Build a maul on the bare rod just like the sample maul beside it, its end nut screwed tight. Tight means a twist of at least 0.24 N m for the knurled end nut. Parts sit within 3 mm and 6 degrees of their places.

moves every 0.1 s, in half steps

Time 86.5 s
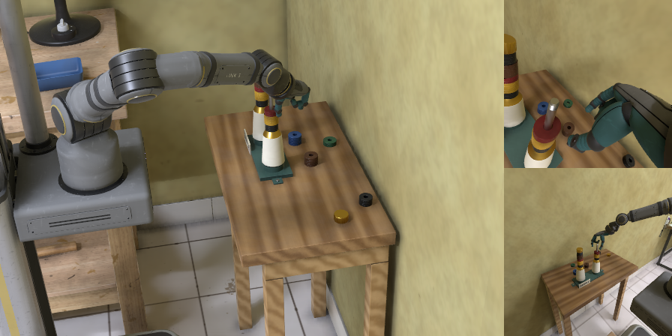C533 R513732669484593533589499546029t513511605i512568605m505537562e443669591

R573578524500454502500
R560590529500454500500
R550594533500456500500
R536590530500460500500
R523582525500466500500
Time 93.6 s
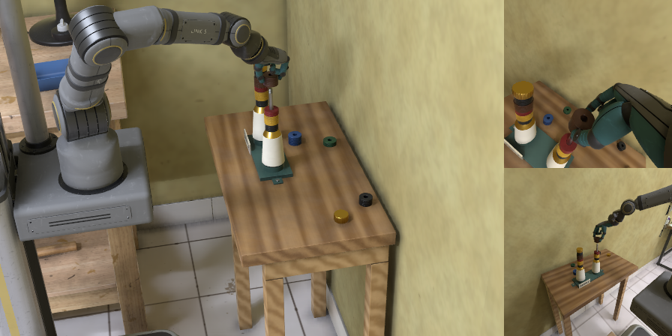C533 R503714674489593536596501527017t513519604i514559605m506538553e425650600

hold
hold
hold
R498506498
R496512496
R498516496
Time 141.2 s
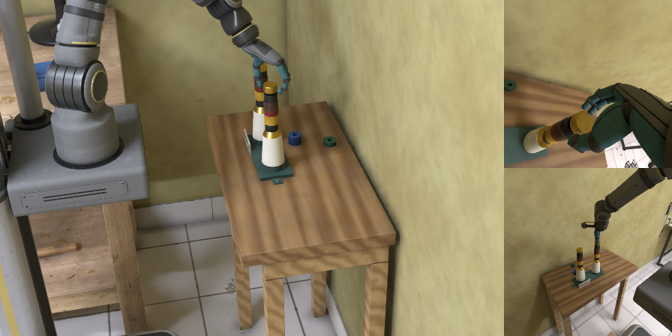C533 R502719674499600500585501448042t513512604i521567605m506566605e418629654

R498500500502396500500
R500500500502406500500
R500500498502422500500
R502498496502436498500
R504496496502444498500
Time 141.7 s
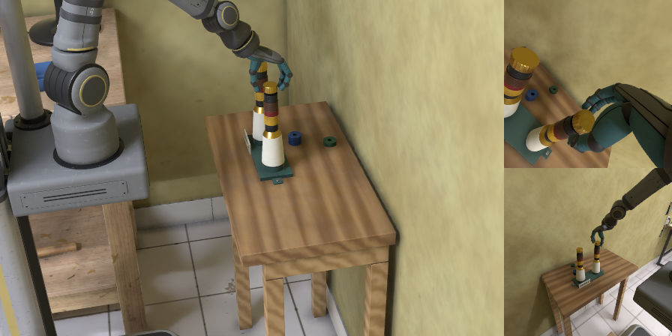C533 R502720674499600499596501526042t513512604i521567605m506566605e419625640

R504498496502446500500
R502498498502442500500
R502498500502434502500
R502496502502424500500
R504496502504414500500
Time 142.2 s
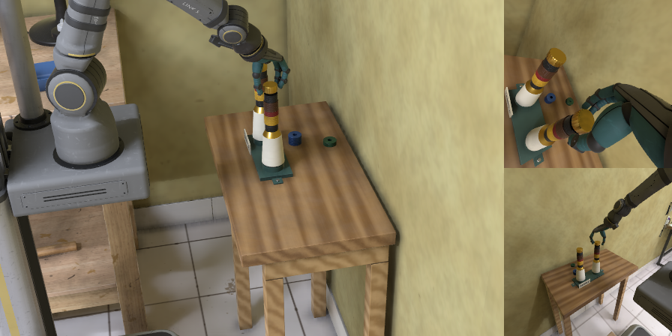C533 R502719674499600498573502569042t513512604i521567605m506566605e426627630

R502496500504398500500e562530461
R502498500502384502500
R502500498502376502500
R502500498502374502500
R500500498502372502500
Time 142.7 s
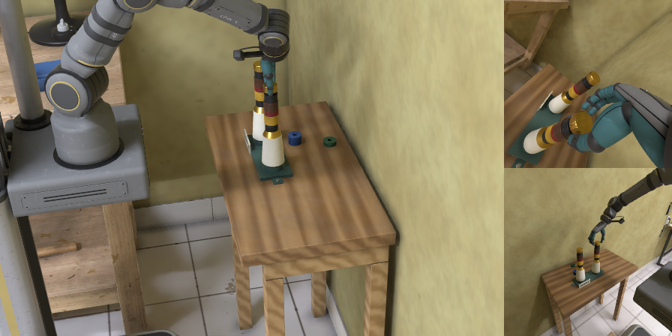C533 R502719676500600500492500600042t513512604i521567605m506566605e442636623

R500502498500372502500
R500502498500374500500
R500502498498374500500
R500502498498374500500
R500502498498372500500
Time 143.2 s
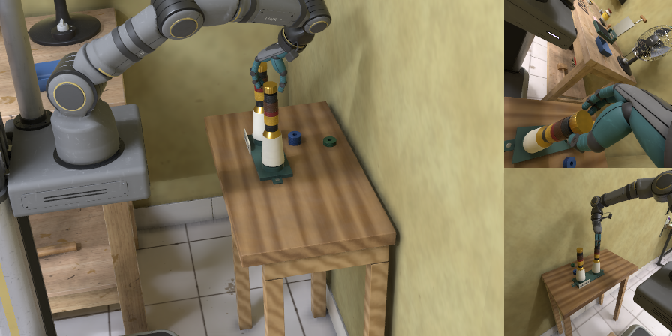C533 R501719676501600501411500546042t513512604i521567605m506566605e459653630

R500502498498374500500
R500500498498386500500
R498500500496426502500
hold
hold
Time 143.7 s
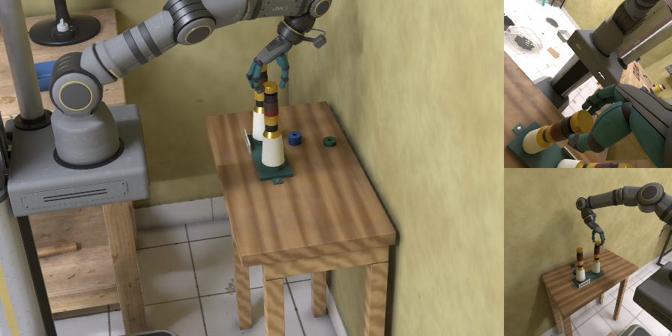C533 R500719675499600501403500475042t513512604i521567605m506566605e462661641

hold
hold
hold
R502498498500502498500t500504500i499496500m500496500
R502498498500504498500t500505500i499491500m500491500
R500498498500508500500i500495500m500495500
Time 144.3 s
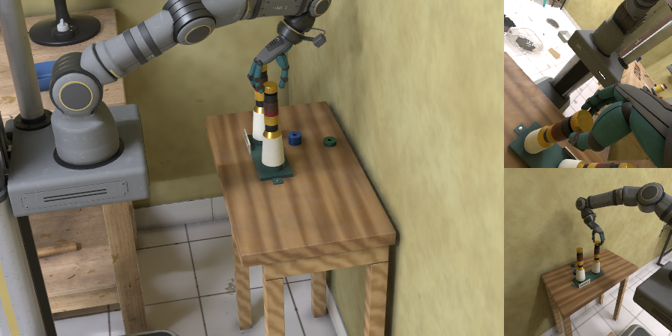C533 R501719675500600500403500477034t513515604i520561605m506561605e462661642

R500500498500512500500t500504500i500496500m500495500
R500500500500522500500t500503500i500496500m500496500
R500498500500538500500t499503500
R500498500500570500500t499500500m500501500
R500500498502600500500t501508499m499497499
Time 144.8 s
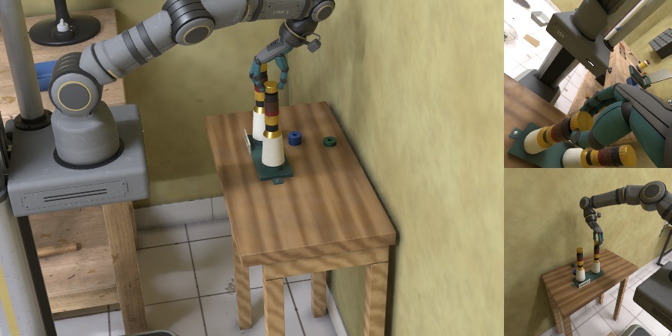C533 R501719676500600499400500509029t512517604i520558605m506559605e462660638

R500500498502618500500t502517496i499494498m499492497
R500498498502626500500t503524493i499491497m499488495
R500496498500628500500i498489497
R500496498500628500500t503522493i498488497m500488496
R498496498502626500500
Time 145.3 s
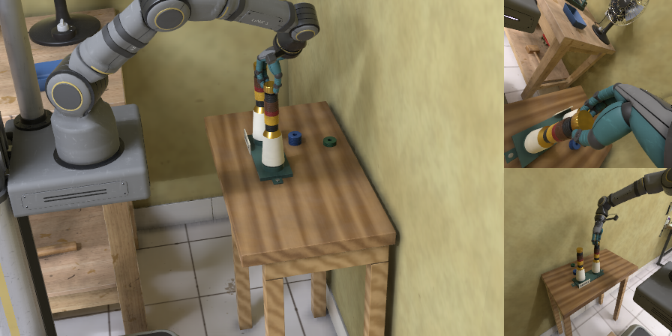C533 R502719676500600499453501588025t512520604i520558605m505557605e452645624

R498498498502626500500
R498498498500626500500
R500498498500628500500t503520494i499489497m499489496
R500498498500628500500t503518495i499491497m499490496
R500500498500622500500t503516496i499491498m500491497
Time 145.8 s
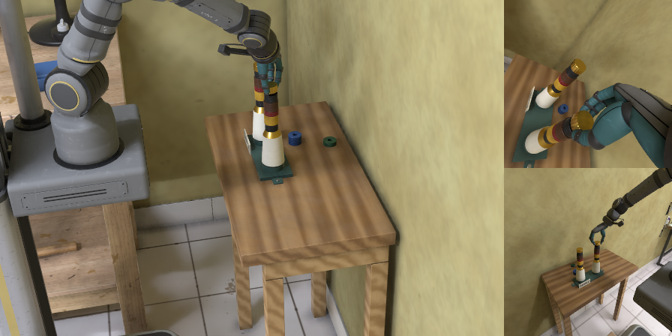C533 R502719675499600500550501587025t512520604i520557605m505557605e433630625

R500500498498600498500t503515496i499492498m500492497
R500498498498576498500t503514497
R500500500500560498500m500493498
R500500500500554500500
R498500502500554500500t502516496i498492498m500492498
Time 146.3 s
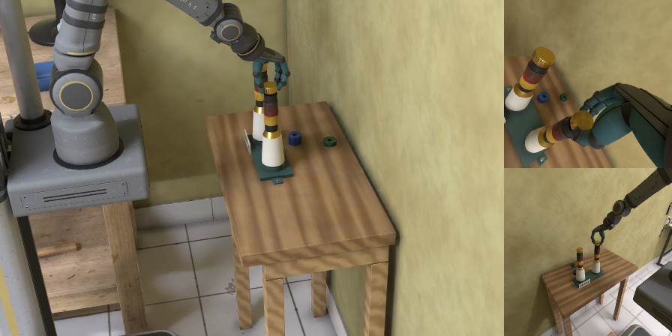C533 R502719674499600500589501545026t513519604i521558605m505557605e422626634

R500500500500554500500
R500500500500554500500
R502500498498554500500
R502500498498554500500
R502500498498570498500
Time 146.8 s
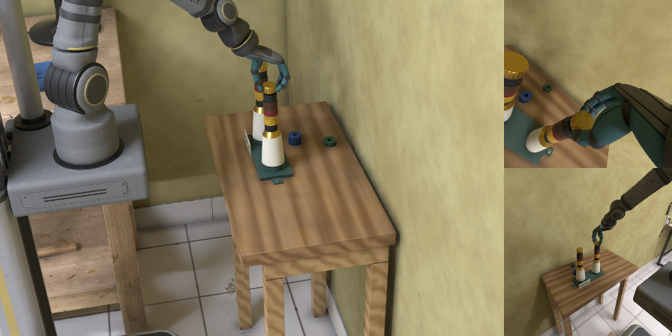C533 R502719674498600501600501504025t513519604i520558605m505557605e418626643

R502500498498594500500
R502498500496616500500
R502498500496626500500e515544597
R502498500498628500500
R500498500498626500500
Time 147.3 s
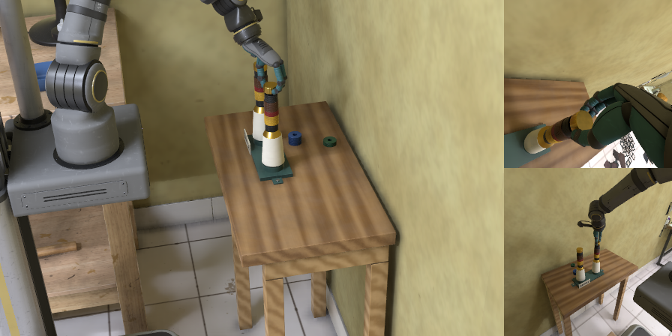C533 R501719674500600501563501423026t513519604i520558605m505557606e420633661

R500498500498626500500
R498500500498626502500
R498500500500628502500
R498500500500628502500
R500500500500628502500
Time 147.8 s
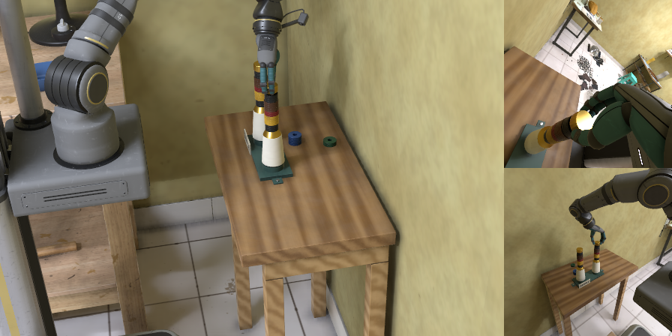C533 R501719674501600500468500405025t513519604i520558605m505557606e434650673

R500500498502626502500t503515497m500493497
R500500498502598502500
R500500498502554502500
hold
R498498498502504502500t501512497i499494498m500494498
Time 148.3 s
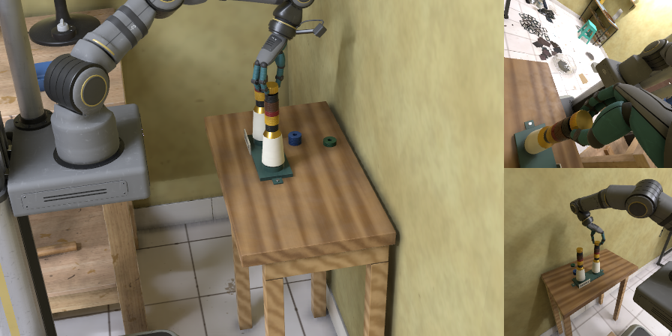C533 R500719675501600500424500435026t514519605i520558605m506557605e446659670

Rt501509498i499495499m500496499
hold
Rt501510498m500495498
Rt501507498i500496499m500496498
R500500498500496500500t500502500i500499500m500499500
R500500498500490500500t500499500i500501500m500501500
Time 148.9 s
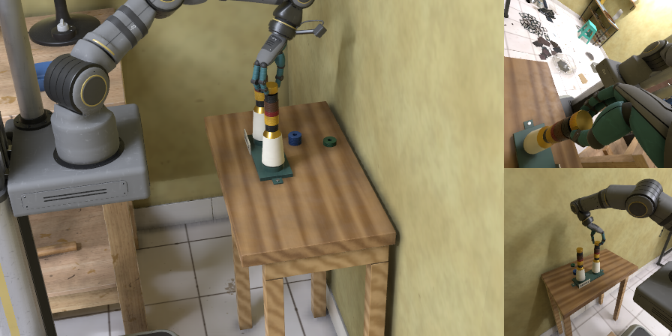C533 R500719675500600500425500434027t513518604i520558605m506558605e446659670

R500500500500476500500t500499500i500502500m500502500
R500500500500460500500t500498500i500502500m500502500
R500500498500428500500t500498500i500502500m500503500
R500498498500398500500t500494500i500506500m500508500
R500498498500378500500t500496500m500507500
